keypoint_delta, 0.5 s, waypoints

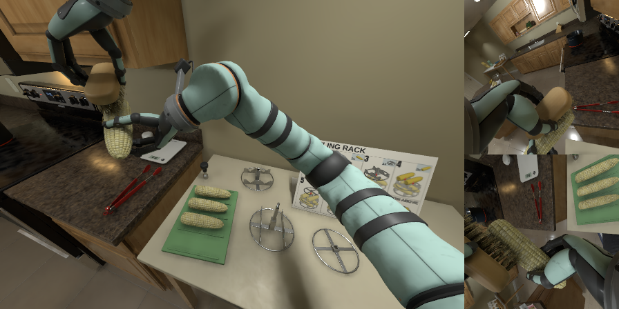R -206 138 242, -96 -9 -28, -16 96 24, 28, tips 16 19 104, 20 60 105, 3 58 104. L -230 58 301, -11 96 25, 95 3 31, 37, tips 13 -13 104, 18 -62 105, 4 -63 105. Base. Camera 1445, 0 60 80, 100 -1 0

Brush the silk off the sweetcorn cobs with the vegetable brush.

R500501501498514504502485497t503538482i497471487m501486494 L488501501502496500529503510t503470491i499520493m500510497 B500500500
